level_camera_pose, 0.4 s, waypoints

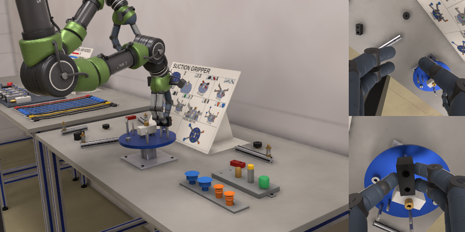R -52 342 1319, 0 100 -3, -43 -3 -90, 15, tips 0 -17 145, 12 15 146, -12 15 147. L -185 142 1613, 0 100 0, 96 0 -27, 30, tips 0 24 145, 12 -23 146, -12 -23 147. Base. Camera 490, -1 25 97, 100 5 0
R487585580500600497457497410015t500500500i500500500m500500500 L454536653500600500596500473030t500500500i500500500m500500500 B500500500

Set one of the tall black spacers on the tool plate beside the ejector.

R487587580500600497457498410000t500510497i500493498m500492498 L454535653500600500596501473030
